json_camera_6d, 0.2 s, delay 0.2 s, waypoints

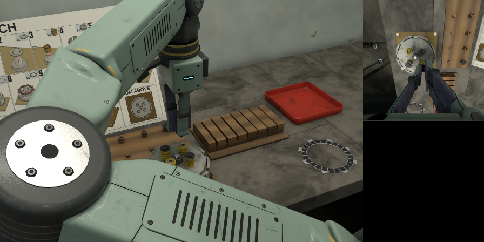R -1 7 689, 2 82 58, -35 -53 77, 7. Base. Camera 538, -3 -82 -57
{"arm": {"position": [-0.001, 0.007, 0.689], "rotation": [-0.937, 0.216, -0.275, -0.349, -0.534, 0.770], "gripper": 0.007}, "base": [0.000, 0.000, 0.000]}

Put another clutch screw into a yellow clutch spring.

{"arm": {"position": [0.003, 0.018, 0.689], "rotation": [-0.938, 0.217, -0.272, -0.347, -0.525, 0.777], "gripper": 0.004}, "base": [0.000, 0.000, 0.000]}
